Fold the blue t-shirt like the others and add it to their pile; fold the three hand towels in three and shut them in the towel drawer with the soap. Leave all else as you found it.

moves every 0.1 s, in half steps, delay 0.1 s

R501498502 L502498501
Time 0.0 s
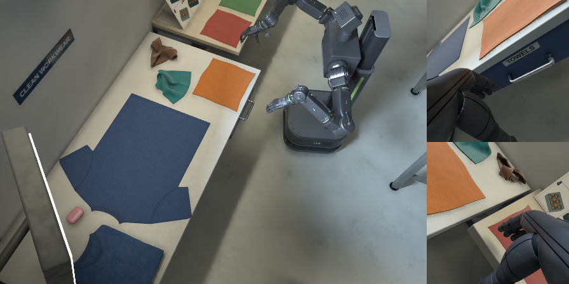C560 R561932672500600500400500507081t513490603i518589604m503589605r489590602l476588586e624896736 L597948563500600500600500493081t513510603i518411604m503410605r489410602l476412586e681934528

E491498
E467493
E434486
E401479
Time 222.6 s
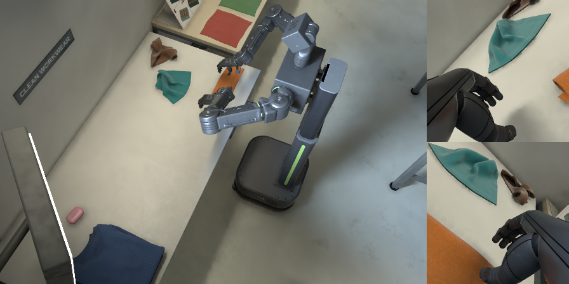C560 R523939618495600502407495537037t513515604i518564605m503565605r489565602l477567592e592876667 L500939560495600502592505462038t513485604i518434605m503435605r489435602l477433592e505863485

R434478508500486500500t500498500i500501500 L435480520500518500500t500502500m500501500
R414476511500482500500 L414478528501522502500e496466506
R398478516501478502500 L404478535501526502500
R392482516501476502500e446476479 L399480539503530501500
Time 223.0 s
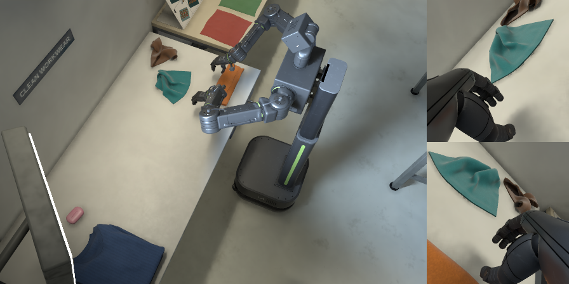C560 R512937620495600501405495530037t513515604i518564605m503564605r489565602l477566592e588874666 L490937564496600502588505453036t513485604i518436605m503436605r489435602l477434592e505859485

R389484515501476502500e442476474 L398484542503530501500
R389488515501476502500 L401490543503530501500
R391494514499476503500 L403498544501528502500
R391510514499478503500 L405512543501526502500
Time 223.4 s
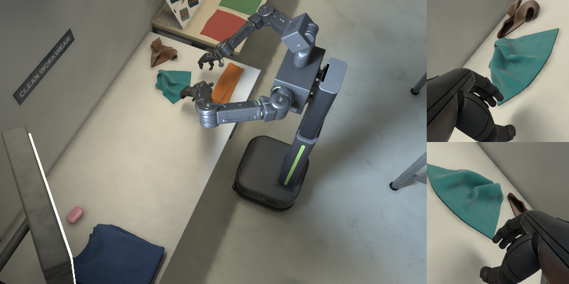C560 R495935622495600501402495517037t513515604i518564605m503564605r489565602l477566592e579870662 L474935570496600503579505439037t513485604i518436605m503436605r489435602l477434592e503855489

R393526513499480503500 L406526545501524502500e495518573
R401542512502484504500 L413536546503522501500e498542574
R413548510502486504500 L423540544503520501500e503558570
R435544509502490504500 L443536534503516503500e506556556
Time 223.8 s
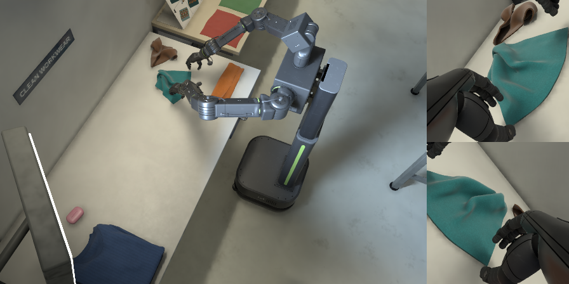C560 R478939624495600500400495506037t513515604i518564605m503564605r489565602l477566592e569870655 L459940577497600503571504429037t513485604i518436605m503436605r489435602l477434592e503856499

R457534507501492502500 L461526527e507544545
R478520505 L480516515502506504500e507528527
R492510501
hold
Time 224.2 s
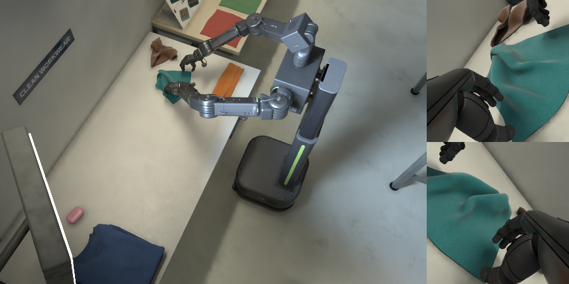C560 R471945626495600500400495502037t513515604i518564605m503564605r489565602l477566592e563874647 L452944582497600504566505425037t513485604i518436605m503436605r489435602l477434592e503863506

hold
hold
L504500498
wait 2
R504498498 L506498498
hold
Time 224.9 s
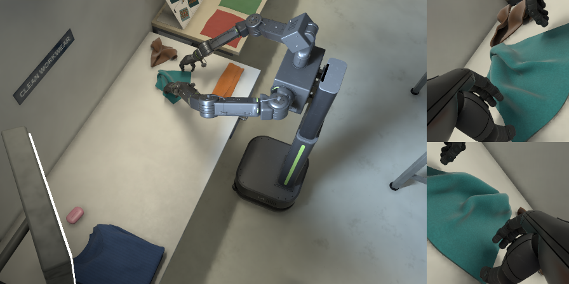C560 R470945626494600500400494502037t513515604i518564605m503564605r489565602l477566592e563874647 L452944582496600504566506425037t513485604i518436605m503436605r489435602l477434592e503864507

L506498498
R504498498
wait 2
R504502498 L506504498
R502508499 L506510498
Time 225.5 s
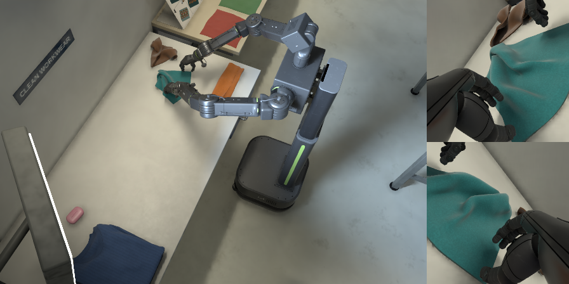C560 R470945626494600500400494502037t513515604i518564605m503564605r489565602l477566592e563874647 L452944582496600504566506425037t513485604i518436605m503436605r489435602l477434592e503864507

R502518499 L506522498
R500528500 L504530498
R500534500 L503536501499500498500
R500536500 L503536501
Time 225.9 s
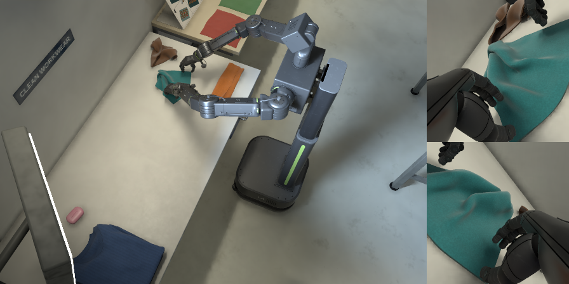C560 R470948626495600500400495502037t513515604i518564605m503564605r489565602l477566592e563875646 L453947581496600504566506425037t513485604i518436605m503436605r489435602l477434592e504866507

R502528499500500500500 L503530501
R503520501 L504524500
L504514500
hold
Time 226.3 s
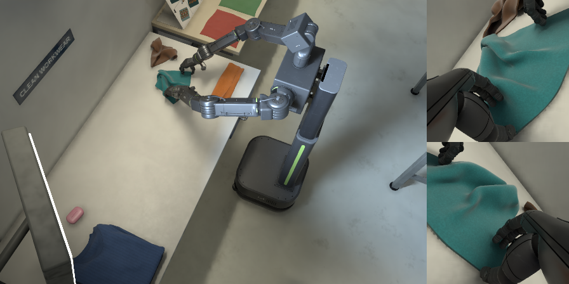C560 R470953626495600500400495502037t513515604i518564605m503564605r489565602l477566592e562878643 L452953582497600504566505425037t513485604i518436605m503436605r489435602l477434592e505870510

hold
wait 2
R504500498
R504502498 L504500498
R504504498 L504502498
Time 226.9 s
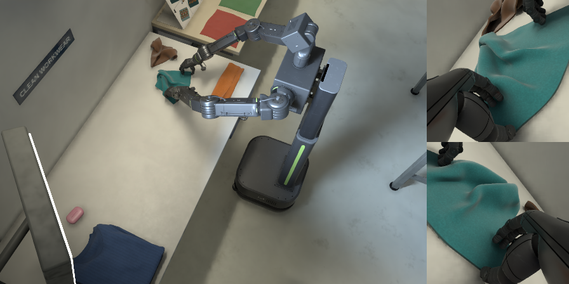C560 R470953626495600500400495502037t513515604i518564605m503564605r489565602l477566592e562879643 L452954582497600504566505425037t513485604i518436605m503436605r489435602l477434592e505871510

R502504499 L504504498
R502506499 L504506498
R502506499 Lt500500501
R504506498
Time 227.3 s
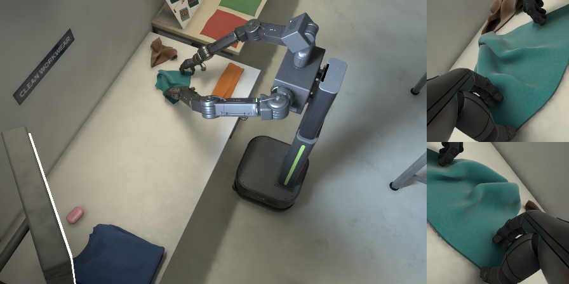C560 R470954626495600500400495502037t513515604i518564605m503564605r489565602l477566592e562879642 L452954582497600504566505425037t513485604i518436605m503436605r489435602l477434592e505871511

R502506499
R502506499t500499501
Lt500501500
hold
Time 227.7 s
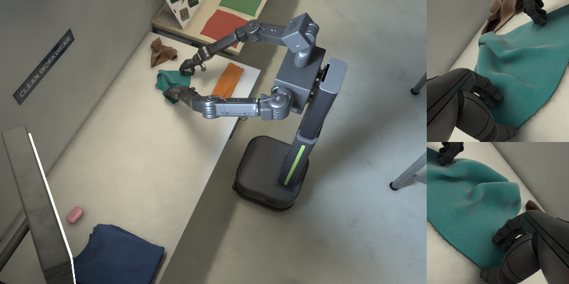C560 R470954626494600500400494502037t513515604i518564605m503564605r489565602l477566592e561880642 L452954582497600504566505425036t513485605i518436605m503436605r489435602l477434592e505871511

Lt500502500
hold
Rt500498500 L504504498
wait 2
Rm500501500
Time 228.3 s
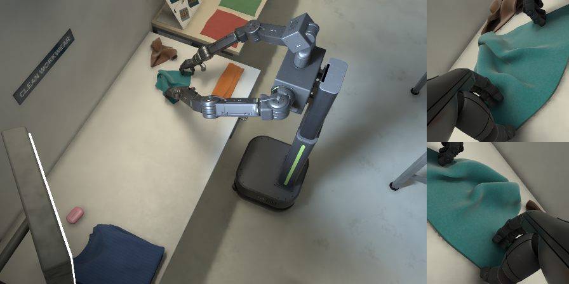C560 R470954626495600500400495502037t513515604i518564605m503564605r489565602l477566592e561880642 L453954582497600504566505425036t512485604i518436605m503436605r489435602l477434592e505871511

Rt500504500i500495500m500495500r500495500l500495500 Lt500496500i500505500m500504500r500505500l500505500
hold
R504504498i500495500r500495500l500495500 Lt500496500i500505500m500504500r500505500
Rt500504500i500496500m500497500r500497500l500497500 Lt500496500i500503500m500504500r500504500l500503500
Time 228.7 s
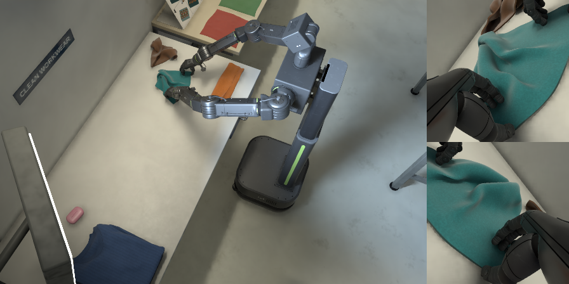C560 R470954626495600500400495502030t512517604i518560605m503560605r489560602l477562592e561880642 L453954582497600504566505425031t512483604i518440605m503439605r489439602l477438592e505871511

R503502501 Lt501499500i500501500m500499501r500505500l500504500
Rm500499500r500497500l500497500 Lt501491498i500505499m500501500r500505500l500505500
Rt501510498i500494498m500497499r500494500l500494500 Lt502483496i499509498m501504499r500504500l500505500
Rt502517495i499490497m500495498 Lt502479494i499511497m501506498
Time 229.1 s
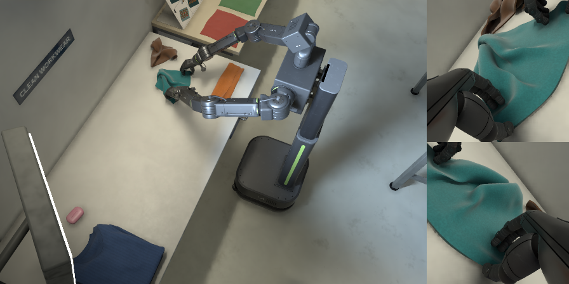C560 R470954626495600500400495502025t512520604i518557605m503558605r489557602l477558592e561880642 L453954582497600504566505425023t513478604i518444605m503441605r489445602l477443592e505871511

Rt502518494i499489497m500494498r500496500 Li500509498m500505499r500503500l500503500
Rt501511497i500493499m500496500r500497500l500497500 Lt500494499i500505499m500503500r500503500l500503500
Rt500502500i500497500 L506498498t500501501i500503500r500503500l500503500
R504500498t500499501i500498500r500497500l500497500 Lt500502502i500502500r500503500l500503500
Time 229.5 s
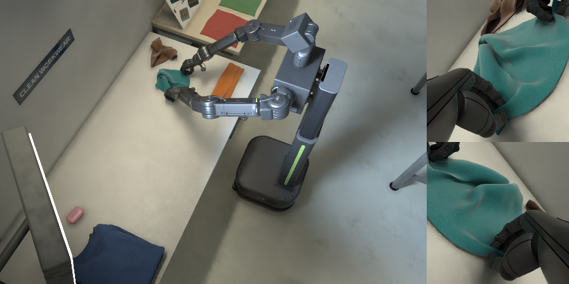C560 R470955626495600500400495502005t514534601i517550604m503553604r489551602l477553592e562880642 L452955582497600504566505425005t514465601i517450604m504447604r489448602l477447592e505872511

Rt501507498i500494498m500496499r500497500l500497500 Lt500495499i500506499m500503500r500503500l500503500
R504502498t501511496i500493498m500495499r500497500l500497500 L504502498t501490496i500508497m500504499r500503500
R504502498i500493498 Lt501489495i500509497m500505499r500503500l500502500
Ri500492498m500496499r500498500 Ll500502500
R504504498t501511496m500495499l500499500 L504502500
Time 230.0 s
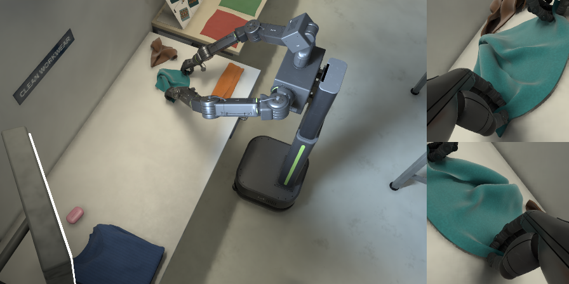C560 R470955626494600500400494502004t514534602i517549604m503551604r489548602l477549592e562880642 L452955582497600504566505425002t514465601i518451604m504450604r489453602l477451592e505872511

Ri500491497r500498500l500498500 Lt500491497r500501500l500502500
Rt501510496i499492497r500498500 Lt500493498i499507498m500502500
R504502498t500508498i499493498l500498500 Lt500494498r500501500
Rt500505499i500495499m500497500 L504504498t500497499i499506499m500501500r500501500l500501500
Rt500503500i500496499 L504504498t500499500i500504499r500501500
Rt500501500i500496499r500498500l500499500 Lt499501501m500500501
Rt499500500i500497499 Lt499502501i500502500r500501500l500501500
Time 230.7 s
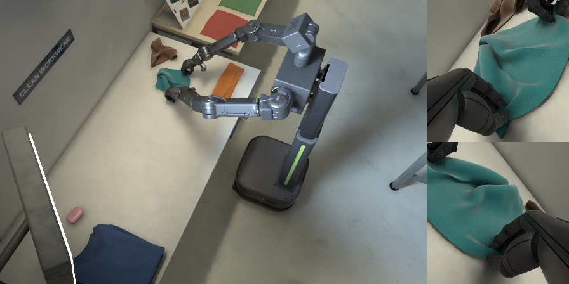C560 R470954626494600500400494502004t514533603i518548605m503550605r489545603l476546592e561880642 L452955582497600504566505425002t514466602i518452605m504451604r489455602l477453592e505872511

Rt499499500i500498500m500498500l500499500 Lt499502501m500499501
Lt499502501r500501500
Rt500499500i500499500 Lt499502501l500501500
Lr500501500
Lm500500501
Lt500501500
Rt500507498i500496498m500498499 L506504498t500495498i500505498m500502499
Rt501514495i500493497m501496498 Lt501488496i500509497m500504499r500501500l500501500
Rt501518493i499491496m501495498 Lt502483493i499512496m500505498
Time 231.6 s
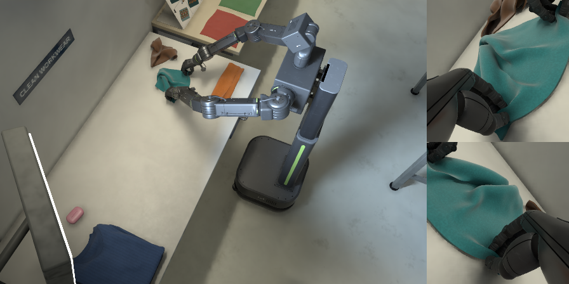C560 R469955626494600500400494502005t513530603i518547605m503548605r489543603l476545592e561880642 L452954582497600504566505425003t513467603i518452605m504452605r489456602l476455592e505872511

R504504498 L504502498
hold
Ri500490497l501499500 Lt502483493r500501500
Rm500496499r500499500 Li500512495m500504498l500501500
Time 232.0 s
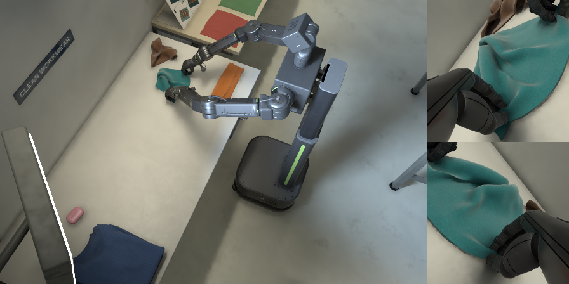C560 R470955626494600500400494502002t513532603i517547604m504547604r489543603l476545592e561880642 L453954582497600504566505425001t513466603i517453605m503453605r489457602l476456592e505872511

Rt502517493 Lm500505498
Ri500490496l500499500 Lr500501500
R504502498t502518493m500495498r500499499
Ri499490496
Rr500499500l500499500
Ri499489496
Rr500499500
Rt502518492
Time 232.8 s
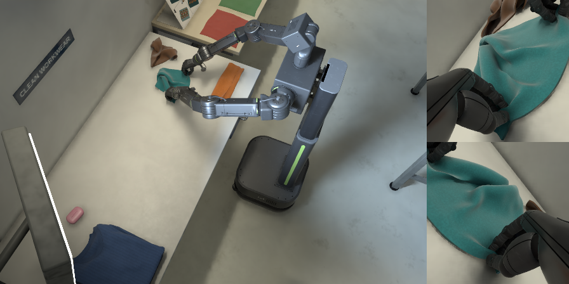C560 R470954626494600500400494502002t513532604i518546605m504546604r489541602l477543592e562880642 L452954582497600504566505425000t514466603i519453606m503454604r489459602l476457592e505872511

hold
R502502499
R503494501500502500500 L504496498500498500500
R504484500500504500500 L504486498500496500500
R506462500499508498500 L503466497500490500500
R508440499499512498500 L504440494500484500500t501482492
R508416499500516500500 L504414494500478500500
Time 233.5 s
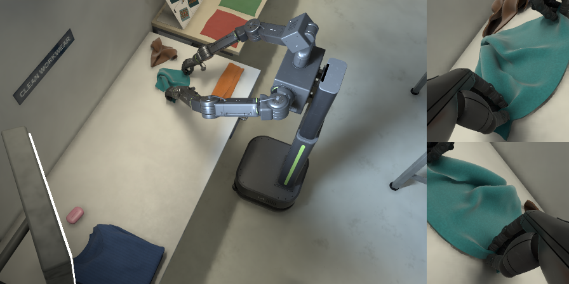C560 R470953626495600500400495504001t513532603i518546605m504545604r489541602l477543592e562879643 L452953582497600504568505426000t514466603i519453606m503454604r489459602l476457592e505870510

R509400501501520502500 L504398494501474502500
R509392501502520504500e508448531 L505390496504474505500i498513495e491438471
R509388501503518507500e510446530 L503386497506476509500
R510386503503516512500e512450530 L507386495506478510500
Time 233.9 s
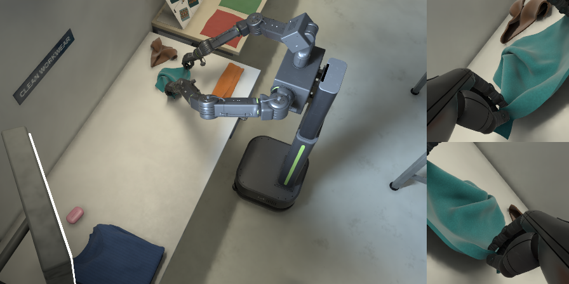C560 R471939626494600501401494513001t513532603i518546605m504546604r489541602l477543592e564872649 L452939581496600504576506436000t514466603i519453606m503454604r489459602l476457592e503862505

R512386502503516514500e516454528 L508386493507478512500l500501500
R512386502504516516500m500495498e517456526 L509386490509478511500
R515388500504516516500e516454524 L507384491510478513500
R513388499504514516500 L505386491510480513500r500501500
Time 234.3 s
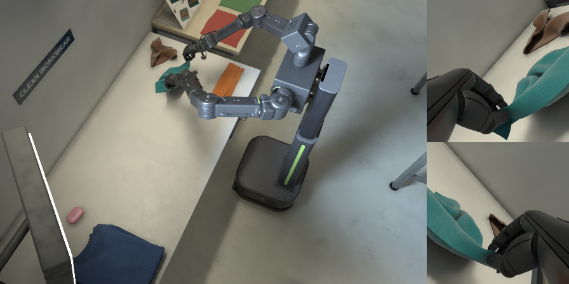C560 R472921627488599503403487522001t513533603i518546605m503546604r489541602l477543592e567864654 L453921580489599507583513446000t513466603i518453606m503454604r489459602l476457592e502852499

R513388499505514517500i499488495 L506386493509484516500
R513386499505512517500t502518493l500499500 L509388494509486516500
R514386498505512517500 L510390494507488517500
R518386497506510519500r500499500e511456511 L511390491507490517500e509456479
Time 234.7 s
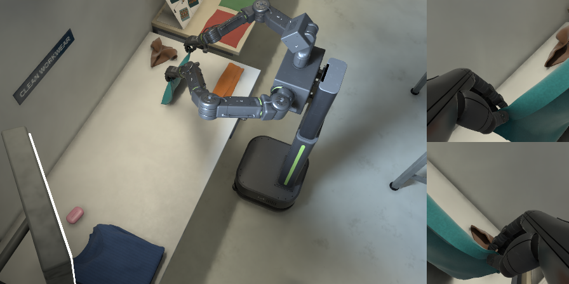C560 R473903627479597507407478529001t513533603i518546605m503546605r489541602l477543592e569858657 L453903579480597511587523455000t513466603i518453606m503454604r489460602l476458592e503845494

R519386494506510519500 L513390488508490519500e511452478
R519394494507508517500 L516398487507492517500e511456480
R517406493506508515500 L519408488506492515500e510462483
R513428495505506511500 L516428491505494511500m501505498e508472488
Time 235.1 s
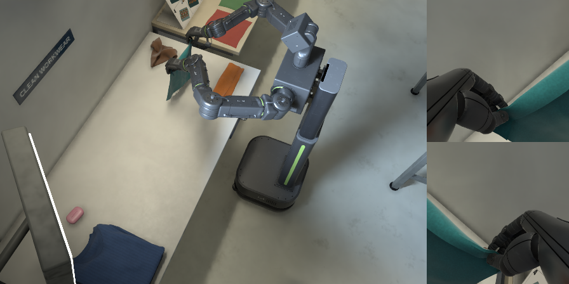C560 R475886626469594511412467533001t512533603i518547606m503546605r489540602l477542592e572851659 L454886578470594513586533461000t512465603i518453606m503454605r489460602l476458592e505838490

R509448496504506509500 L511448495504496509500
R506470498t503518492 L506470498
R504484498 L504486498501498502500
hold
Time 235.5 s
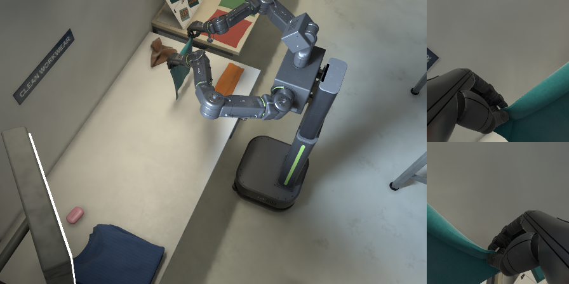C560 R477876626465592515415462535001t512533603i518547606m503546605r489540602l477542592e572847659 L456876577465592515585538464000t512465603i518453606m503454605r489460602l476458592e506834488

hold
hold
hold
hold
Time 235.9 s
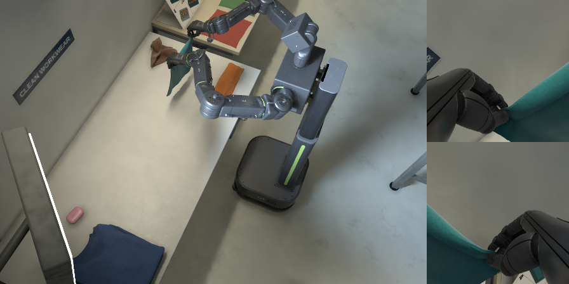C560 R477875626464592515415461535001t512533603i518547606m503546605r489540602l477542592e572846659 L456876577465592515585538465000t512465603i518453606m503454605r489460602l476458592e506834488

L502498499
hold
L500498500
hold
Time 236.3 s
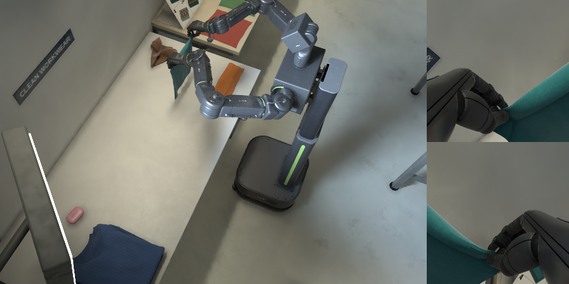C560 R477875626464592515415461535001t512533603i518547606m503546605r489540602l477542592e572846659 L456876577465592515585538465000t512465603i518453606m503454605r489460602l476458592e506834488

hold
hold
hold
hold
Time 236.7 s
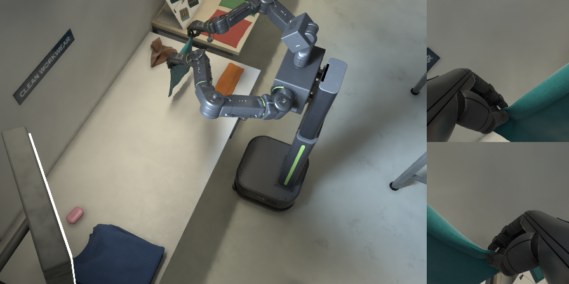C560 R477875626464592515415461535001t512533603i518547606m503546605r489540602l477542592e572846659 L456876577465592515585538465000t512465603i518453606m503454605r489460602l476458592e506834488

hold
hold
hold
hold
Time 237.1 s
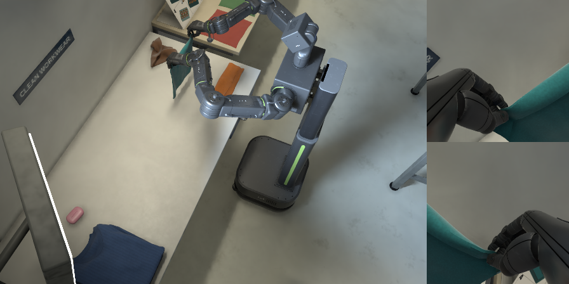C560 R477875626464592515415461535001t512533603i518547606m503546605r489540602l477542592e572846659 L456876577465592515585538465000t512465603i518453606m503454605r489460602l476458592e506834488

hold
B500502500
B500509500
B499520500
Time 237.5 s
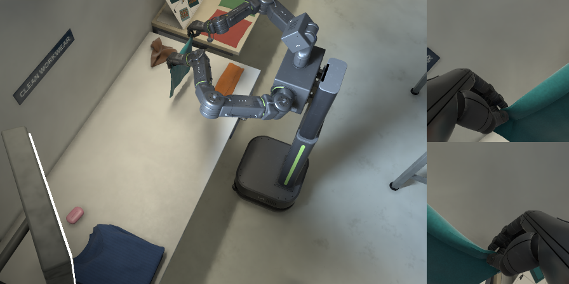C560 R477875626464592515415461535001t512533603i518547606m503546605r489540602l477542592e572846659 L456876577465592515585538465000t512465603i518453606m503454605r489460602l476458592e506834488

B499531501
B498542501
B498551501
B498557501
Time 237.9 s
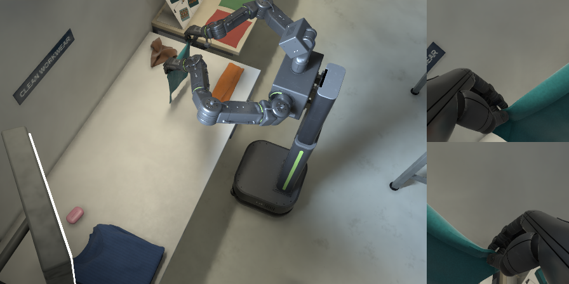C560 R472875614464592515415461535001t512533603i518547606m503546605r489540602l477542592e567846647 L452876566465592514585538465000t512465603i518453606m503454605r489460602l476458592e502834476

R502498499 L503498497 B498560501
B498562501
B498561501
B498558501
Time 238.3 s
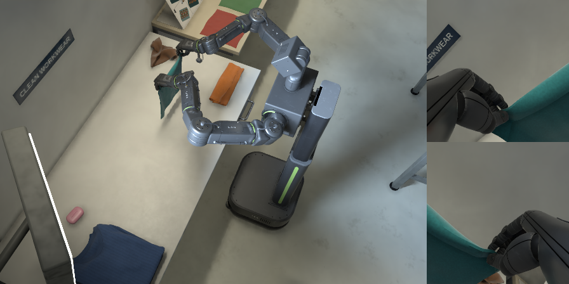C560 R463875590464592515415461535001t512533603i518547606m503546605r489540602l477542592e558846623 L442876541465592514586538465000t512465603i518453606m503454605r489460602l476458592e493834452

B498552501
B498544500
B499534500
B499523500
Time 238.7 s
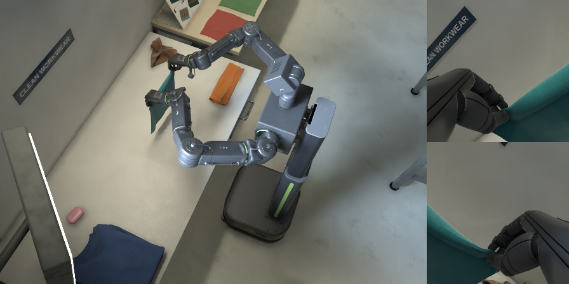C560 R455875567464592515414461535001t512533603i518547606m503546605r489540602l477542592e551846602 L434876518465592515586538466000t512465603i518453606m503454605r489460602l476458592e486834430

B500512500
hold
hold
hold
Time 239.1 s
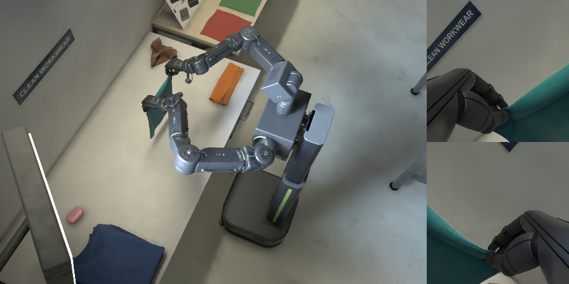C560 R453875562464592515415461535001t512533603i518547606m503546605r489540602l477542592e548847596 L432876513465592515586538465000t512465603i518453606m503454605r489460602l476458592e483834425

hold
hold
hold
hold
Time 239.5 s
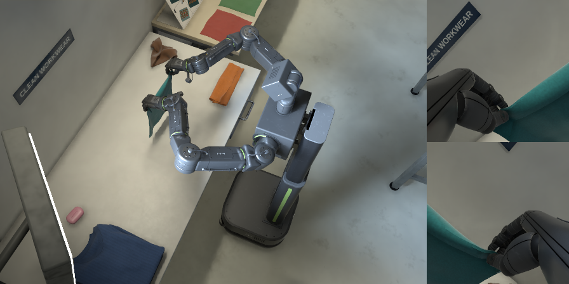C560 R453875562464592515415461535001t512533603i518547606m503546605r489540602l477542592e548846596 L432876513465592514586538465000t512465603i518453606m503454605r489460602l476458592e483834424

hold
hold
hold
hold
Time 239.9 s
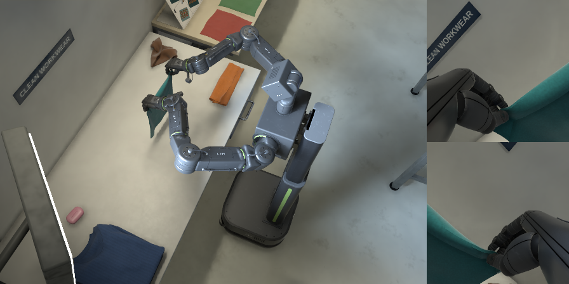C560 R453875562464592515415461535001t512533603i518547606m503546605r489540602l477542592e548846596 L432876513465592514586538465000t512465603i518453606m503454605r489460602l476458592e483834424

hold
hold
hold
hold
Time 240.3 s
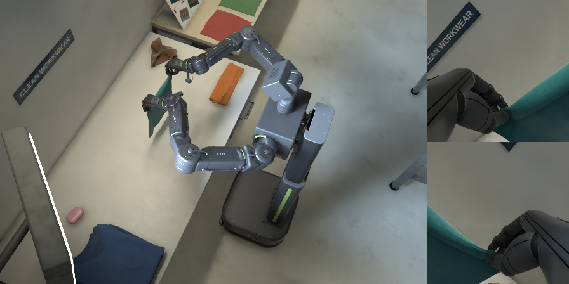C560 R453875562464592515415461535001t512533603i518547606m503546605r489540602l477542592e548846596 L432876513465592514586538465000t512465603i518453606m503454605r489460602l476458592e483834424

hold
hold
hold
hold
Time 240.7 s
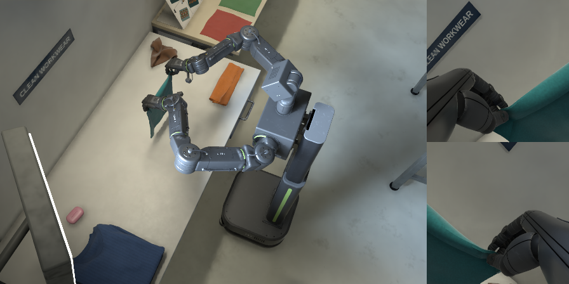C560 R453875562464592515415461535001t512533603i518547606m503546605r489540602l477542592e548846596 L432876513465592514586538465000t512465603i518453606m503454605r489460602l476458592e483834424

hold
hold
hold
hold
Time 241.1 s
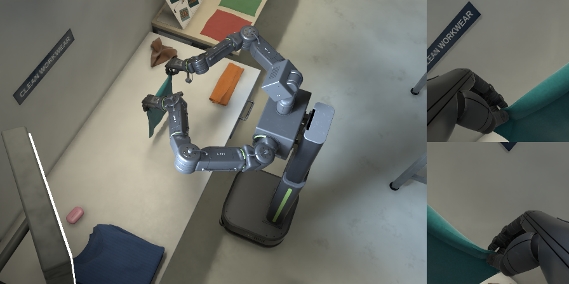C560 R453875562464592515415461535001t512533603i518547606m503546605r489540602l477542592e548846596 L432876513465592514586538465000t512465603i518453606m503454605r489460602l476458592e483834424

hold
hold
hold
hold
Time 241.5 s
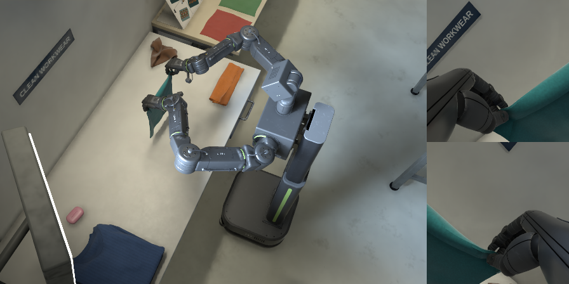C560 R453875562464592515415461535001t512533603i518547606m503546605r489540602l477542592e548846596 L432876513465592514586538465000t512465603i518453606m503454605r489460602l476458592e483834424

hold
hold
hold
hold
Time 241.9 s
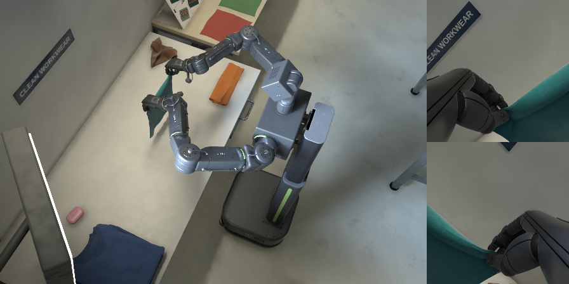C560 R453875562464592515415461535001t512533603i518547606m503546605r489540602l477542592e548846596 L432876513465592514586538465000t512465603i518453606m503454605r489460602l476458592e483834424

R504506499 L502506499
R504516499 L502516499
R504534499 L504536500
R503552501 L505554502
R503568501 L507568501
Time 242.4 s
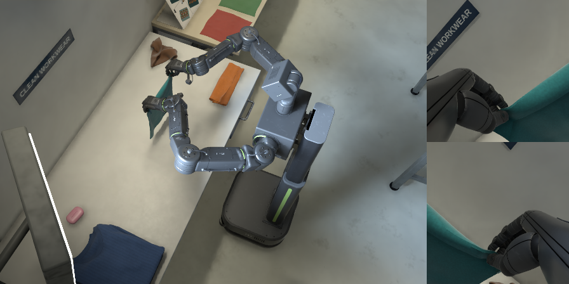C560 R453879562464592515415461535001t512533603i518547606m503546605r489540602l477542592e548848596 L433879513465592514586538465000t512465603i518453606m503454605r489460602l476458592e483835424

R504578499 L509576501e491538510
R516580491499500498500 L521576494499502498500e494536500
R531576485499500496500 L537574485499502496500e496534491
R548574481498500494500 L554572474498500494500e499532481
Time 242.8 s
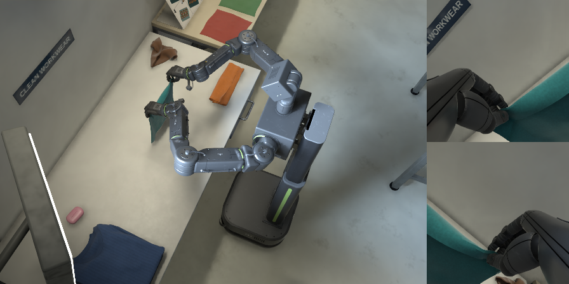C560 R454891562465592515414462535001t512533603i518547606m503546605r489540602l477542592e548854596 L434891513465593514586538465000t512465603i518453606m503454605r489460602l476458592e482841425

R562572477498500494500 L565568469498500494500e501528480
R566570478498500494500e517526510 L568568471498500494500
R566568478497500493500e516528509 L566570476498500494500
R561566475e513528506 L560572478498500494500
